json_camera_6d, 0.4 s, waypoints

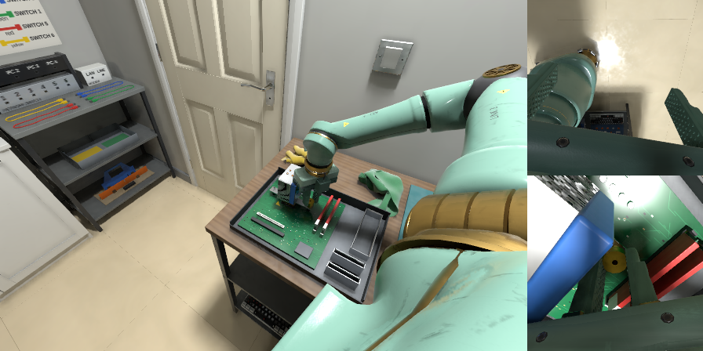R 139 72 658, 1 74 68, 93 -25 26, 22. L -487 474 0, -1 73 68, -69 -50 53, 110. Base. Head -43 43. Camera 565, 0 -73 -68
{"right": {"position": [0.139, 0.072, 0.658], "rotation": [-0.363, -0.629, 0.687, 0.932, -0.250, 0.263], "gripper": 0.022}, "left": {"position": [-0.487, 0.474, 0.000], "rotation": [-0.728, 0.465, -0.504, -0.686, -0.500, 0.529], "gripper": 0.110}, "base": [0.000, 0.000, 0.000], "head": [-0.752, 0.749]}

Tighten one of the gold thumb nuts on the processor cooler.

{"right": {"position": [0.138, 0.071, 0.659], "rotation": [0.331, -0.643, 0.691, 0.944, 0.224, -0.243], "gripper": 0.000}, "left": {"position": [-0.488, 0.474, 0.001], "rotation": [-0.728, 0.465, -0.504, -0.686, -0.499, 0.530], "gripper": 0.110}, "base": [0.000, 0.000, 0.000], "head": [-0.751, 0.749]}
